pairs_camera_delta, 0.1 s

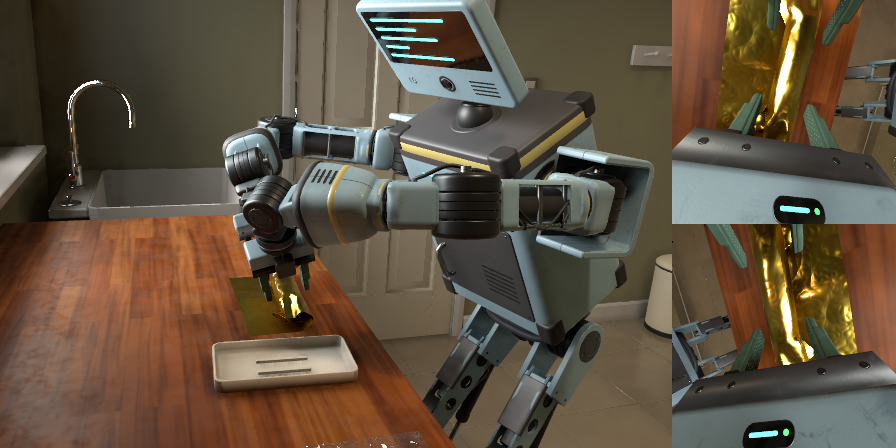R -116 86 1260, 29 95 -8, -94 28 -18, 59. L -90 116 1162, 7 71 70, 95 -27 18, 59. Camera 495, 4 -96 -29

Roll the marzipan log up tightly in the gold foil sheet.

R: position x=+4 y=-2 z=+0 rotation rx=-2.2 ry=-2.4 rz=+7.7 | L: position x=+3 y=-1 z=+1 rotation rx=-2.2 ry=-2.4 rz=+7.7
